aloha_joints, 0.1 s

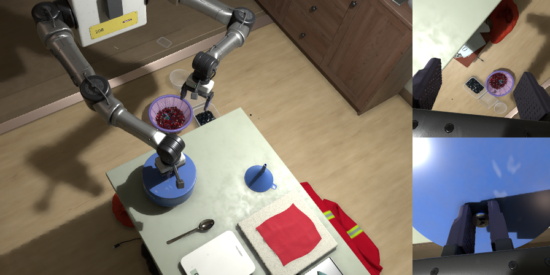R joints 85 2 -82 28 -99 90 -154, 720 -101 855, 0 0 -100, 0 -100 0, 20. L joints 76 41 -73 110 80 -83 9, 520 128 894, 16 -26 -95, -85 -53 0, 92. Torso joints 284. Base. Camera 1282 -455 2227, -39 34 -86, 53 84 9
[1.334, 0.708, -1.274, 1.914, 1.401, -1.453, 0.153, 0.97, 1.489, 0.036, -1.438, 0.496, -1.723, 1.562, -2.686, 0.21, 0.284, 0.000, 0.000, 0.000]

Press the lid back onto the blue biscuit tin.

[1.335, 0.709, -1.274, 1.915, 1.402, -1.454, 0.154, 0.97, 1.484, 0.034, -1.440, 0.493, -1.724, 1.557, -2.688, 0.00, 0.284, 0.000, 0.000, 0.000]
